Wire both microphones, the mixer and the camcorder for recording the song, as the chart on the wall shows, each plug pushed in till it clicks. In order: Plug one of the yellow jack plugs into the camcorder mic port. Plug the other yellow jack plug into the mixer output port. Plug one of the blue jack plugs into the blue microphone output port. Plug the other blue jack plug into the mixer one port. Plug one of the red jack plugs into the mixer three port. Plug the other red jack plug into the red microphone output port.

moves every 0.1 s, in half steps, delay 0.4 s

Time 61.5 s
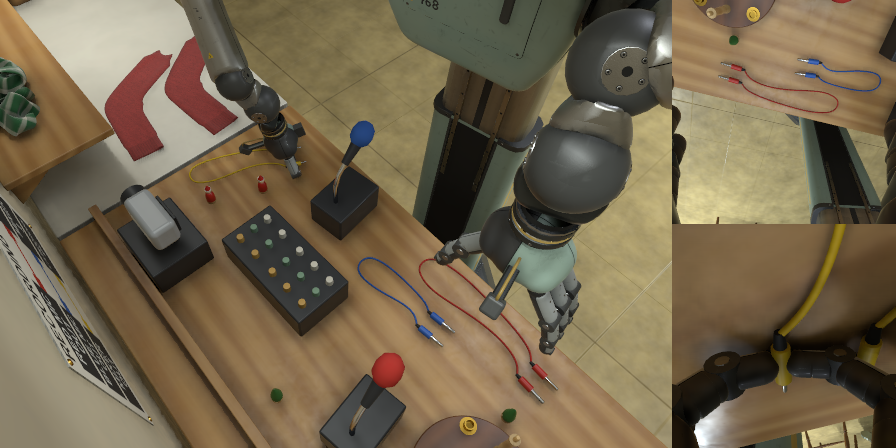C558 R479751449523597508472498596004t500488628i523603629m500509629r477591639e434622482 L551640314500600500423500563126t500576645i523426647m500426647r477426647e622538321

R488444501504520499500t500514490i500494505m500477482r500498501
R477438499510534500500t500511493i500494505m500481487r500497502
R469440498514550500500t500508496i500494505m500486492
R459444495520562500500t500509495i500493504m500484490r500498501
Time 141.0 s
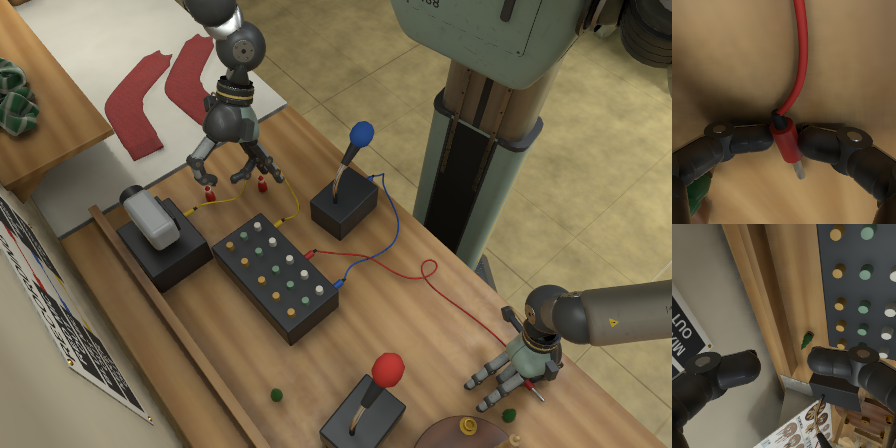C558 R454683386478583449574548547027t500477629i523600631m500521631r477603629e432609486 L592751317506597477596501529012t500517629i523396628m500487631r477397629e637625308

Lt500483490i500506505m500523485r500506505
Lr500507505
Li500506505r500507504
Lr500507504
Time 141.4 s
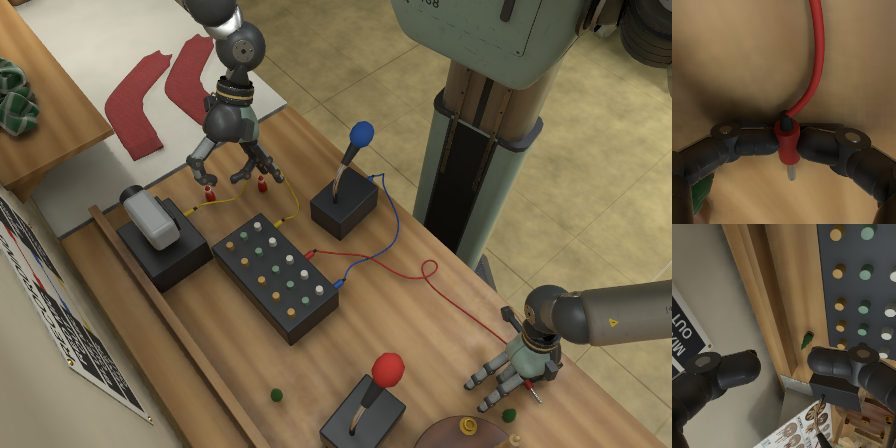C558 R454683386478583449574548547027t500477629i523600631m500521631r477603629e432609486 L592751317506597477596501529007t500515627i523397629m500490628r477403633e637625308

Lr500507504
Li500506505r500507504
hold
Lt500484489i500506505r500507504
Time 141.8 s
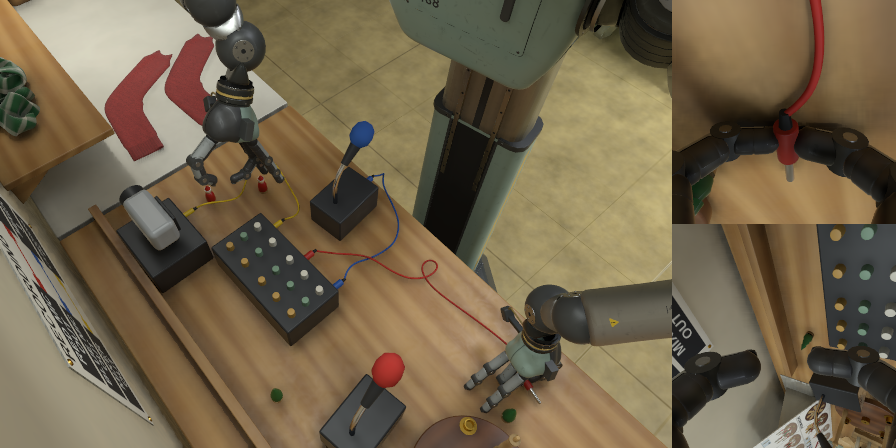C558 R454683386478583449574548547027t500477629i523600631m500521631r477603629e432609486 L592751317506597477596501529007t500515628i523398629m500490629r477412640e637625308

hold
Li500506505r500507504
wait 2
L501484509500502497500
L494466519502506499500i500506505r500504502
L476460525501514502500t500485490i500506505m500522486r500503501
L463462527502522506500t500488493i500507505m500517491r500503501e493488493
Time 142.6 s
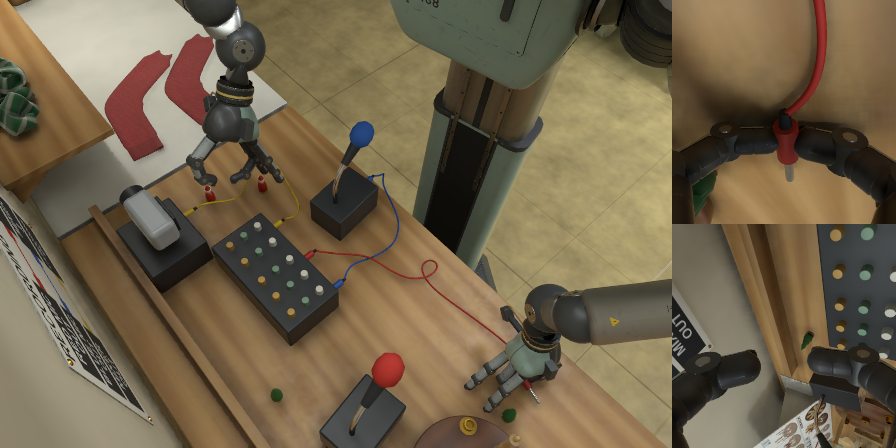C558 R454683386478583449574548547027t500477629i523600631m500521631r477603629e432609486 L591750317505597477596502529007t500515628i523400631m500490629r477416642e638625308

L455470527501528509500t500492495m500512495r500504502
L453476526501532512500t500493496i500507504m500510496
L454480525501534512500i500507504m500511495r500501500
L453482524503534510500i500507504m500511494
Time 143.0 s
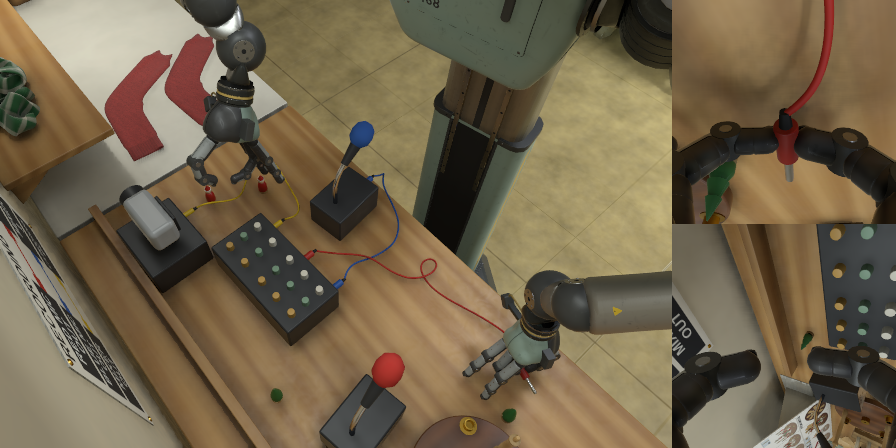C558 R455683386478583449574548547027t500477629i523600631m500521631r477603629e432609486 L587743322501597477598504519007t500515628i523407637m500490629r477422645e638623307

L452484519504534512500
L452486515504534512500i500504502r500498499
L452488512504532512500t500492495m500513493e490492493
L451492510504532512500i500502501m500511494
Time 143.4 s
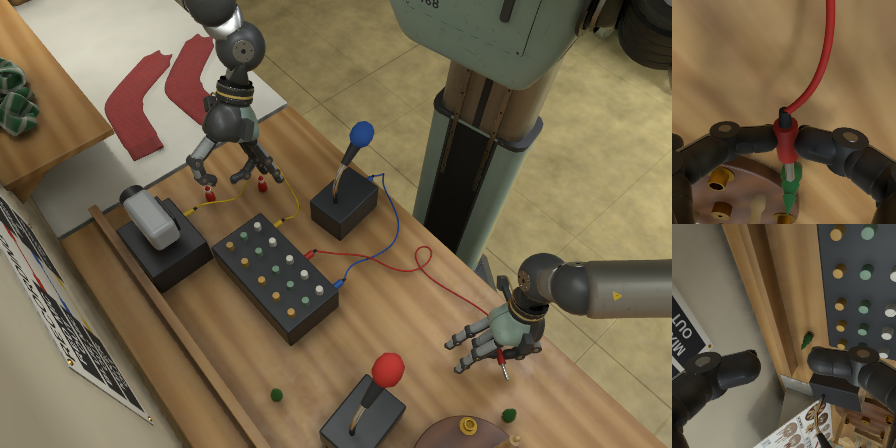C558 R454683386478583449574548547027t500477629i523600631m500521631r477603629e432609486 L576738327488597480599511494008t500515628i523415642m500489630r477424646e638621307

L449496504505534511500i500502501
L448498500507534510500
L447502494507534510500m500513493
L445506492507532510500i500501500m500511494
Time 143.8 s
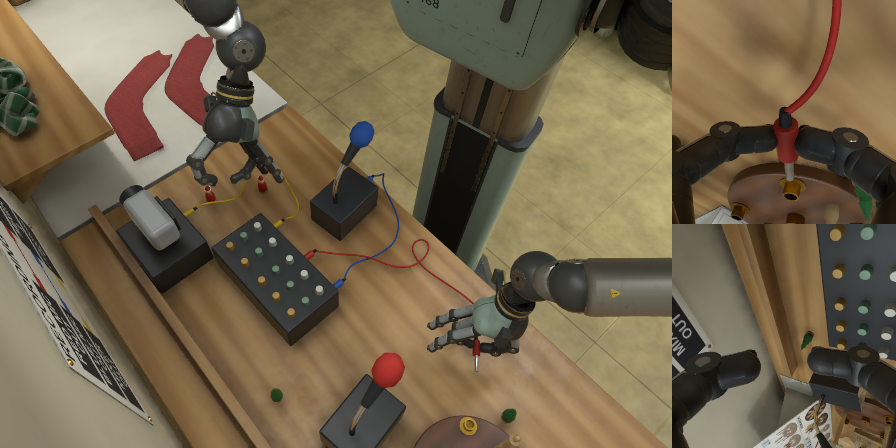C558 R454683386478583449574548547027t500477629i523600631m500521631r477603629e432609486 L564736330475596488593520469008t500515628i523419644m500490630r477423645e637620305

L446508490507532510500
L446508487509534509500i500501500
L444510481509532509500i500501500e449502487
L447514477506526508500t500491494m500514492e446504490
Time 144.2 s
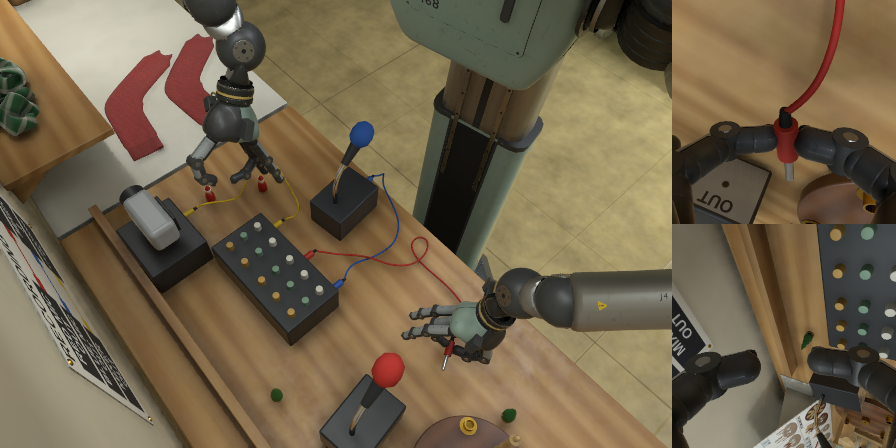C558 R454683386478583449574548547027t500477629i523600631m500521631r477603629e432609486 L552737329466594500580529448007t500515628i523421645m500490630r477423645e631621303

L455514475505518507500t500493495m500511493
L470512475502510503500m500511494
L487506485
hold
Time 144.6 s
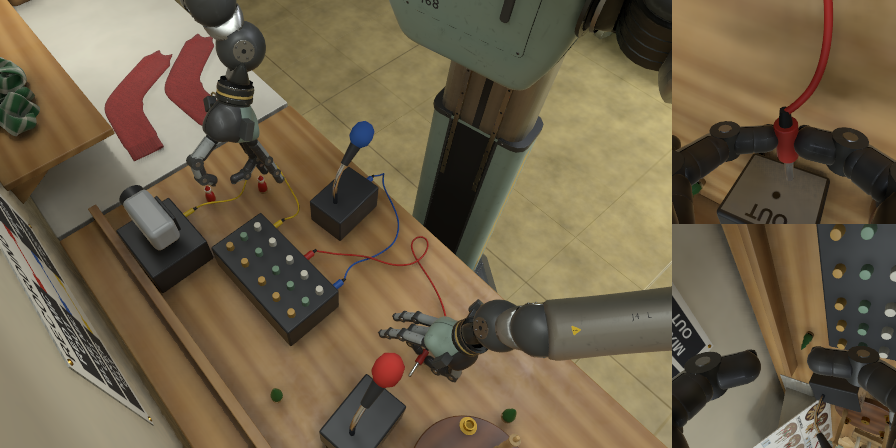C558 R454683386478583449574548547027t500477629i523600631m500521631r477603629e432609486 L539739325462592514564537433007t500515628i523422645m500490630r477423645e621621301

hold
hold
hold
L502500499
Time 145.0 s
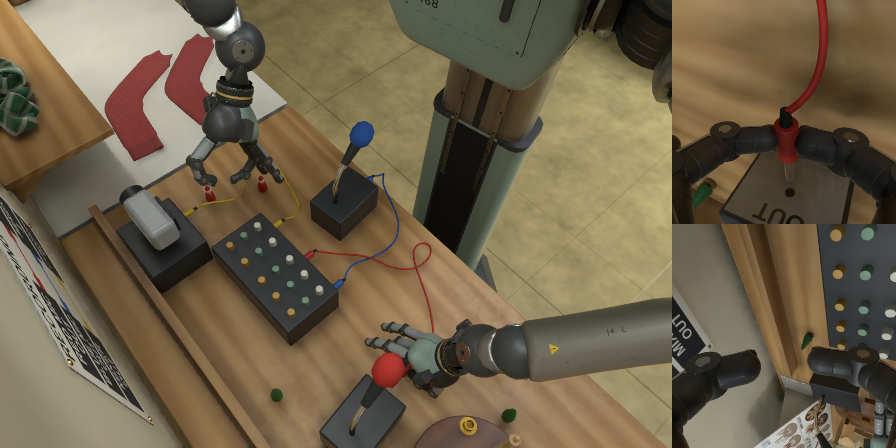C558 R454683386478583449574548547027t500477629i523600631m500521631r477603629e432608486 L535741322462591517560538430008t500515628i523422645m500490630r477423645e617622301

hold
hold
hold
L498498501498496501500
L493498500498492504500
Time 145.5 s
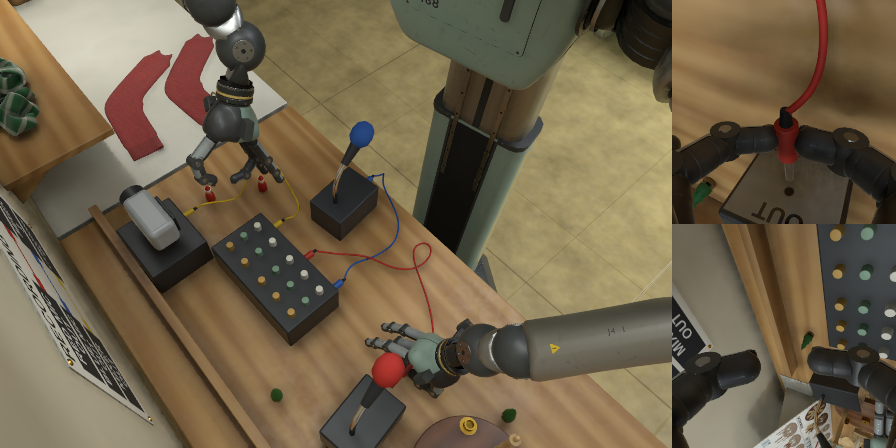C558 R454683386478583449574548547027t500477629i523600631m500521631r477603629e432609486 L535741322462591517561538430008t500515628i523422645m500490630r477423645e617622301

L492498499498492504500
L495498496497496502500
L495498493
L495500493
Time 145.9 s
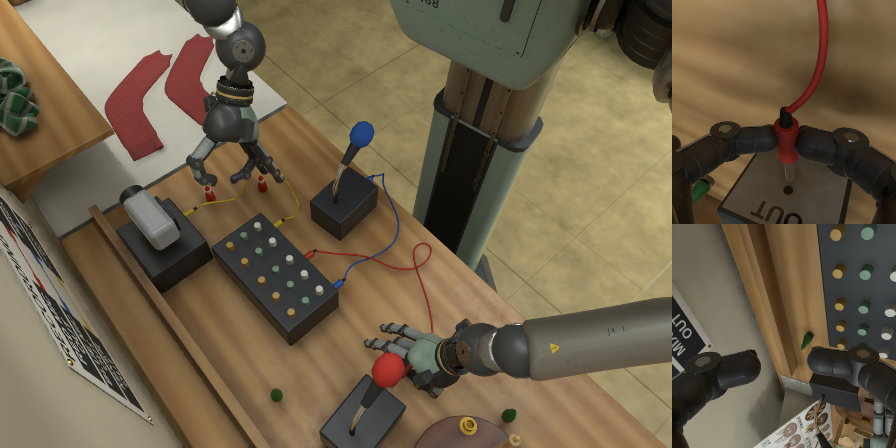C558 R454683386478583449574548547027t500477629i523600631m500521631r477603629e432609486 L534741322460590515562539432008t500515628i523422645m500490630r477423645e617623301

L495500493
L495498493
L495498493
L495498493
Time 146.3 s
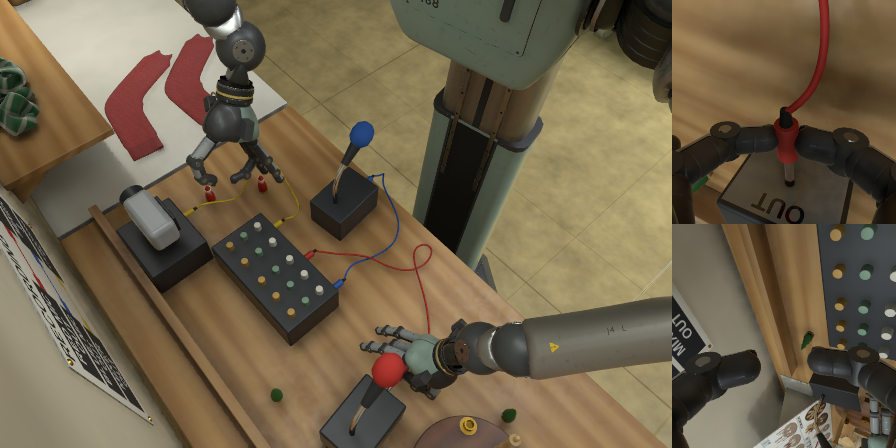C558 R454683386478583449574548547027t500477629i523600631m500521631r477603629e432609486 L532741320459590513563538432008t500515628i523422645m500490630r477423645e617623301

L494498492
L494500492
L494500492
L494498492
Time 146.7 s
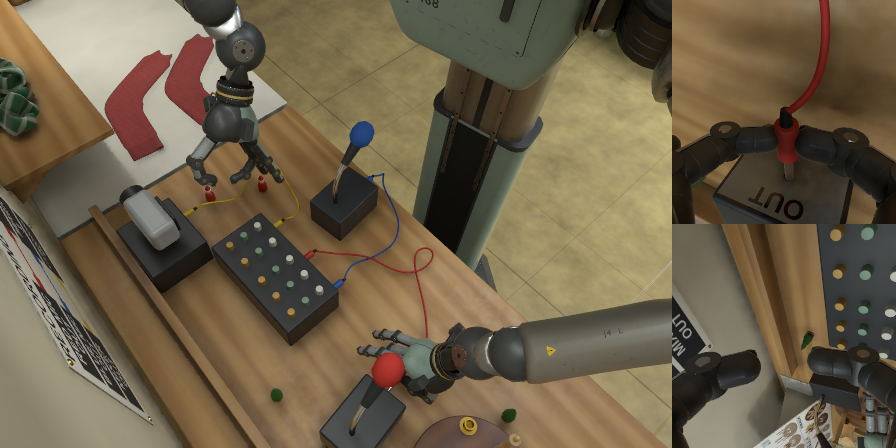C558 R454683386478583449574548547027t500477629i523600631m500521631r477603629e432609486 L531741318459590513563538432007t500515628i523422645m500490630r477423645e616623301

L493498490t500492495m500512493
L492498489t500490494m500515491
L491496487t500488493m500518489
L491496487t500487492m500520487
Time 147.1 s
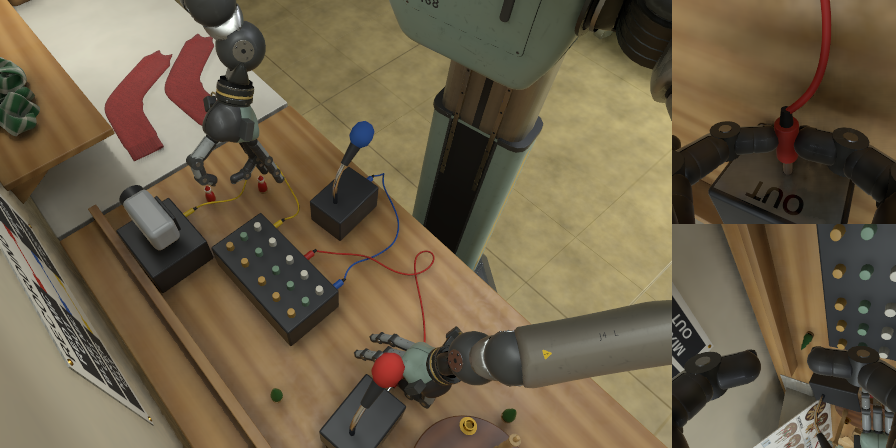C558 R454683386478583449574548547027t500477629i523600631m500521631r477603629e432609486 L530741317459590513563538432007t500515628i523422645m500490630r477423645e615624301

L491496487t500485490m500522484
L490496485t500484489m500524482
L486494483
L484494482t500482488m500526481
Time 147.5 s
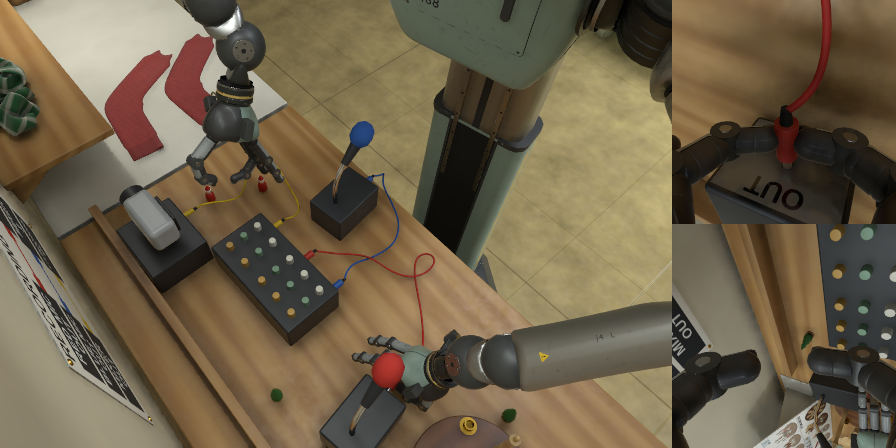C558 R454683386478583449574548547027t500477629i523600631m500521631r477603629e432609486 L529742315459590513563538432007t500515628i523422645m500490630r477423645e613624301

hold
hold
hold
hold
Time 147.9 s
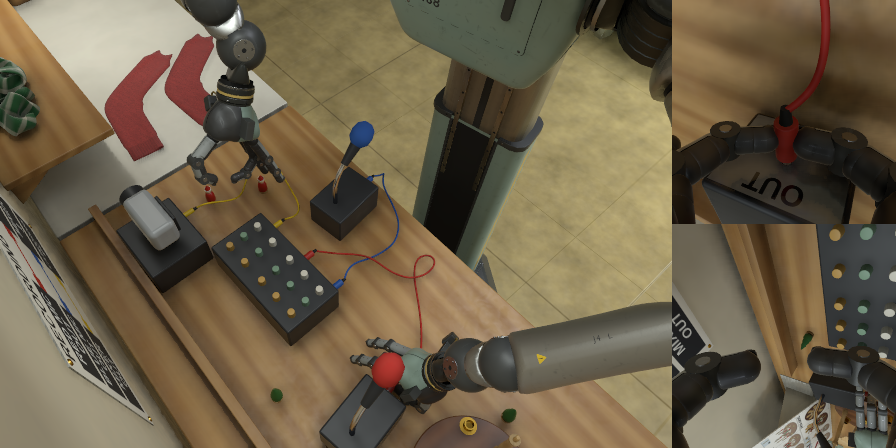C558 R455683386478583449574548547027t500477629i523600631m500521631r477603629e432609486 L528742314459590513563538432007t500514628i523422645m500490630r477423645e612624301

L493496487502500499500
L492496481505502497500
hold
L492496486
hold
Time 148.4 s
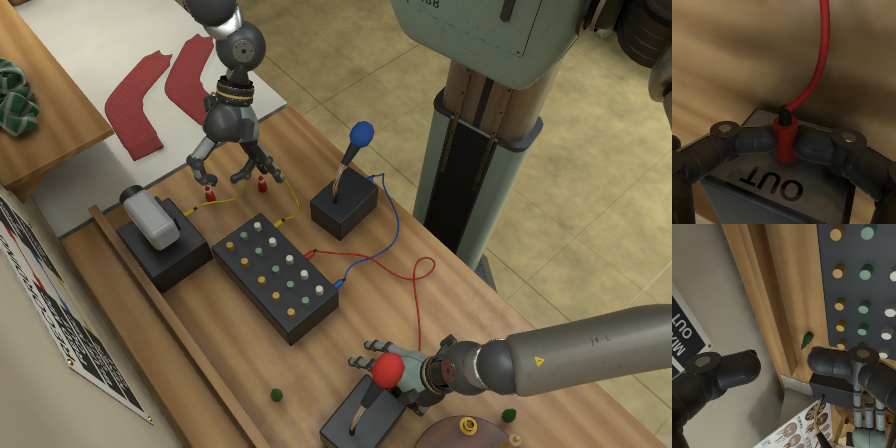C558 R455683386478583449574548547027t500477629i523600631m500521631r477603629e432609486 L527742314459590514563538433006t500514628i523422645m500490630r477423645e611624300

hold
L497496492
L502496496e498494497
L503496498
L506496501t500487491m500522486
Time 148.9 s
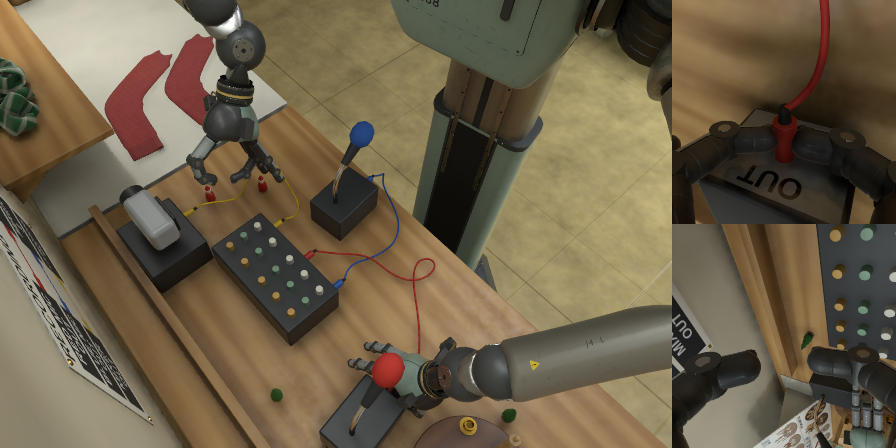C558 R454683386478583449574548547027t500477629i523600631m500521631r477603629e432609486 L527742313461591516563539433006t500513628i523422645m500489630r477423645e610624300

L504496499t500495497m500508496
L503496498t500501500m500501500
Lm500499500
L500498497t500501499
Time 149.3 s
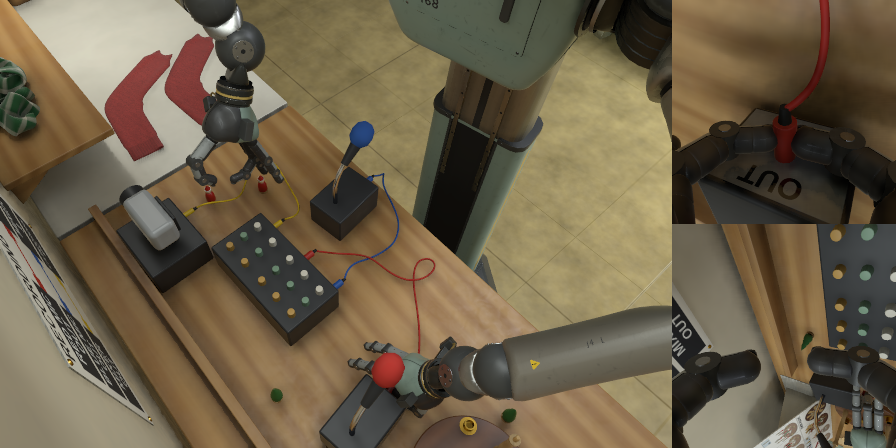C558 R454683386478583449574548547027t500477629i523600631m500521631r477603629e432609486 L527742313461591516563539433006t500513628i523422645m500489630r477423645e611623300

Lt500501499m500500499
Lt500503500m500499499
Lt500507500i500492496m500494499r500492496
Lt500508500i500486492m500491499r500486492
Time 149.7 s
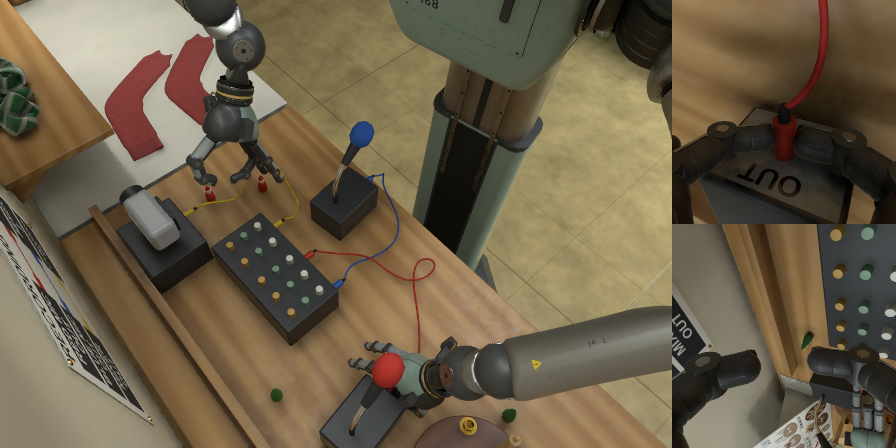C558 R454683386478583449574548547027t500477629i523600631m500521631r477603629e432609486 L527741313461591516563539433010t500515629i523422645m500487631r477423645e611623300

Lt500506501i500486492r500486492
Li500487492m500496501r500487492
L502496503i500490493m500499501r500490493
L511482505i500492494r500491494
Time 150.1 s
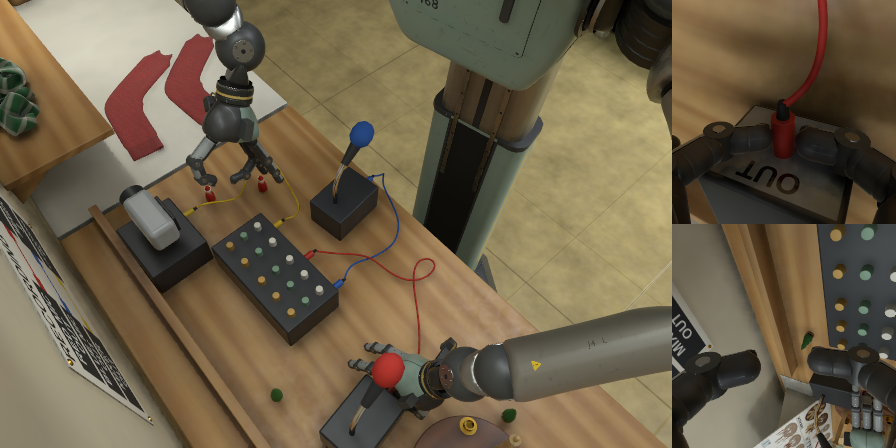C558 R454683386478583449574548547027t500477629i523600631m500521631r477603629e432609486 L527741313461591516563539433016t500518628i523419643m500484630r477419644e611623300

L523466508i500493494r500493494
L534462517i500495496r500495496
L543464529
L545458532i500498499r500496496
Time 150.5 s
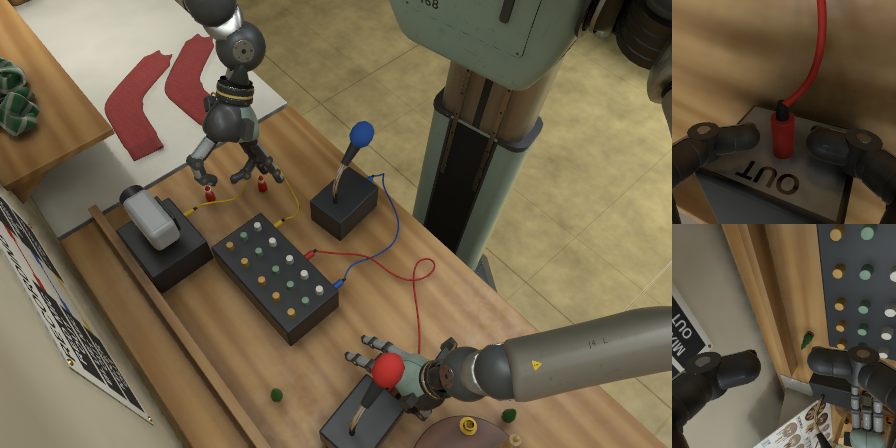C558 R454683386478583449574548547027t500477629i523600631m500521631r477603629e432609486 L528741313461591516563539433026t500523629i523404634m500478631r477404634e612622300

L545448529r500496496
L548436522e559460507
L552422517r500497498e567452511
L555414515e576452520
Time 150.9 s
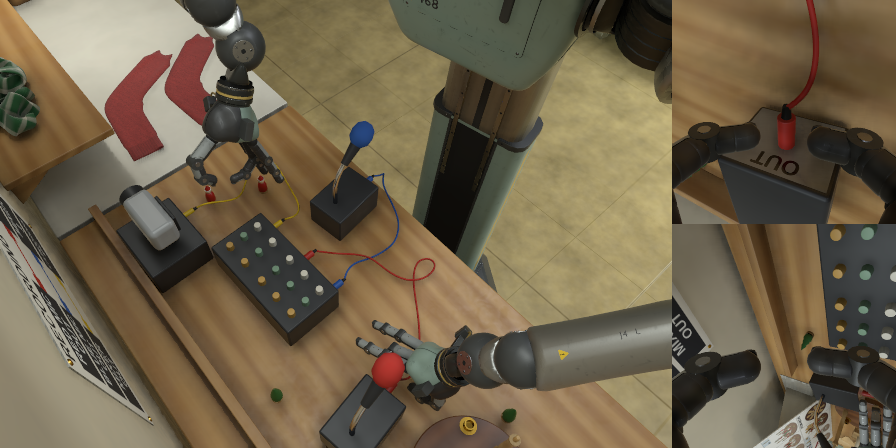C558 R454683386478583449574548547027t500477629i523600631m500521631r477603629e432609486 L535733317461591516563539433026t500523629i523398629m500478631r477400632e623617300

L555414515r500497497e576458527
L550422511r500499499
L544430510
L533448508
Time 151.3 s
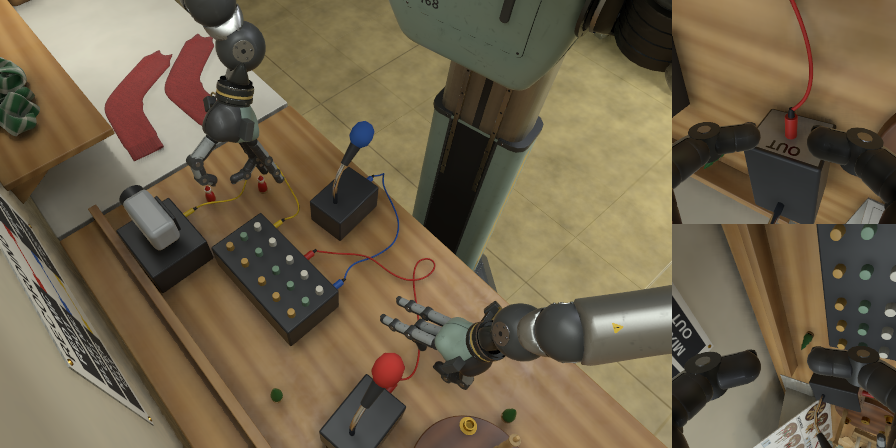C558 R454683386478583449574548547027t500477629i523600631m500521631r477603629e432609486 L546718322461591515563539433026t500523629i523397629m500479631r477399631e639607303

L522466507
L510484503
L503494500
hold
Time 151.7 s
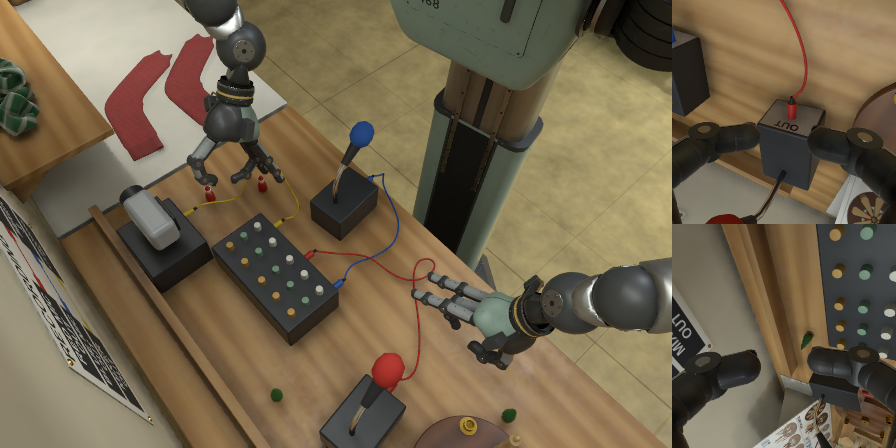C558 R455683386478583449574548547027t500477629i523600631m500521631r477603629e432609486 L556701324460591515563539433026t500523629i523397629m500479631r477398629e653601310

hold
hold
hold
hold
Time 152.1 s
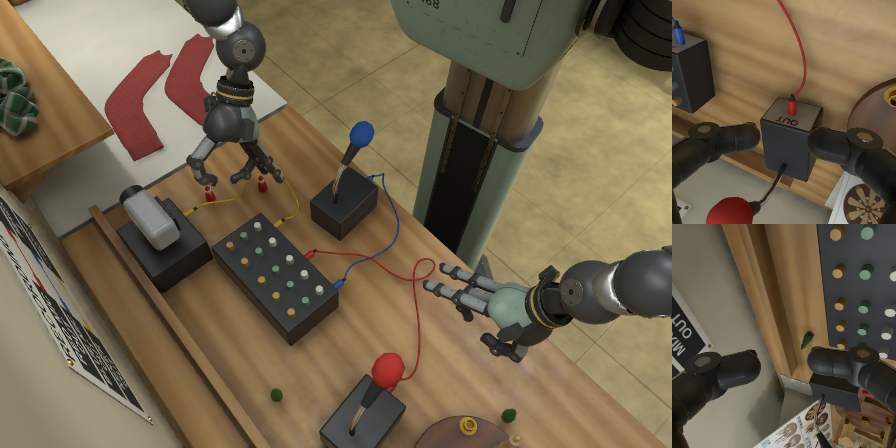C558 R454683386478583449574548547027t500477629i523600631m500521631r477603629e432609486 L558698324461591516563539433026t500523629i523397629m500479631r477398629e655600312

hold
hold
hold
hold
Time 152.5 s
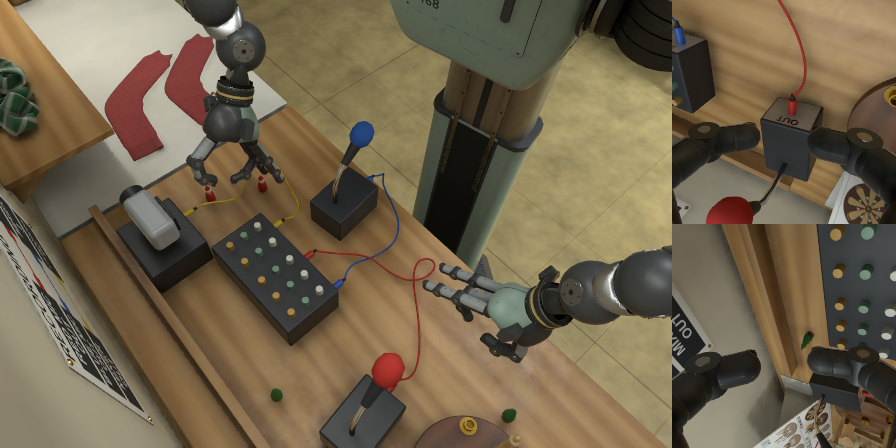C558 R455683386478583449574548547027t500477629i523600631m500521631r477603629e432609486 L558698324461591516563539433026t500523629i523397629m500479631r477398629e655600311

hold
hold
hold
hold
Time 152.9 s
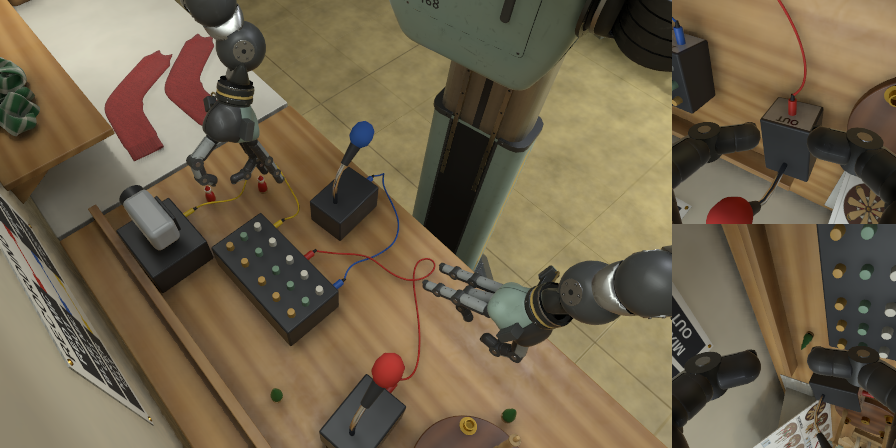C558 R454683386478583449574548547027t500477629i523600631m500521631r477603629e432609486 L558698324461591516563539433026t500523629i523397629m500479631r477398629e655600311

done
